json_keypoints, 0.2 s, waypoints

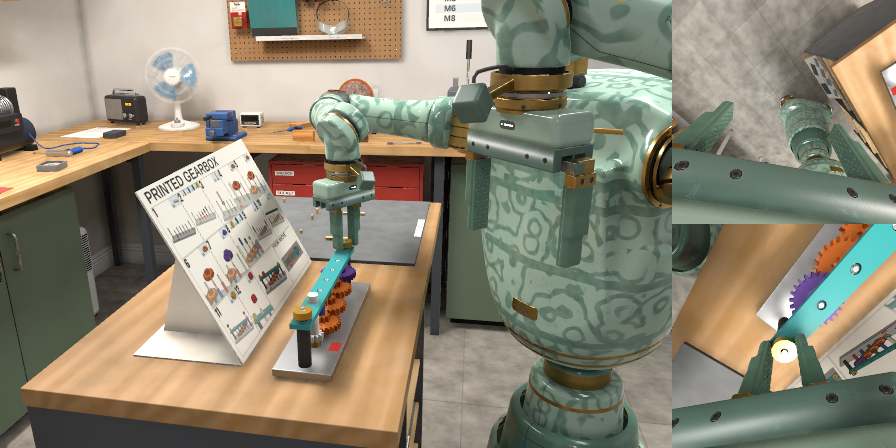R 390 -226 106, 0 1 -100, 98 21 0, 27. L 486 306 294, 0 0 -100, 0 -100 0, 110. Base. Camera 895 715 490, -44 -84 -31, -88 47 -3
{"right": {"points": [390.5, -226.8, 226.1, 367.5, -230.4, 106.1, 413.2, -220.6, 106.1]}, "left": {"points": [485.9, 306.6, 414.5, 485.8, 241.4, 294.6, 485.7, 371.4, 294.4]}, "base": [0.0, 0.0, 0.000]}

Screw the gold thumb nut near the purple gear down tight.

{"right": {"points": [391.8, -229.8, 226.7, 381.8, -226.7, 106.7, 401.1, -232.2, 106.7]}, "left": {"points": [485.8, 305.1, 414.8, 485.8, 240.1, 294.8, 485.7, 370.1, 294.8]}, "base": [-0.1, -0.2, -0.001]}
